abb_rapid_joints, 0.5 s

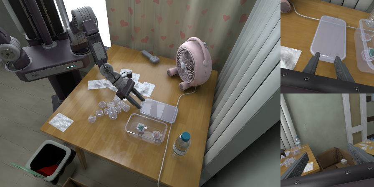R joints 94 15 136 64 99 24, 283 -343 255, 92 38 -7, 39 -92 3, 110. L joints 11 40 106 -102 24 129, 560 390 33, 49 51 -71, 71 -70 0, 43. Torso joints 494. Camera 1088 149 810, -58 26 -77, 39 92 2
T_ROB_R: MoveAbsJ [94.0,15.2,136.2,64.4,98.8,23.8], vmax, fine, tool0;
T_ROB_R: g_MoveTo 110.0;
T_ROB_L: MoveAbsJ [10.9,40.1,106.0,-102.2,24.4,129.4], vmax, fine, tool0;
T_ROB_L: g_MoveTo 42.9;
Set_torso [494.1];

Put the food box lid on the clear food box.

T_ROB_R: MoveAbsJ [93.9,15.2,136.2,64.5,98.8,23.8], vmax, fine, tool0;
T_ROB_L: MoveAbsJ [7.8,32.3,102.7,-76.6,26.6,103.7], vmax, fine, tool0;
T_ROB_L: g_MoveTo 32.8;
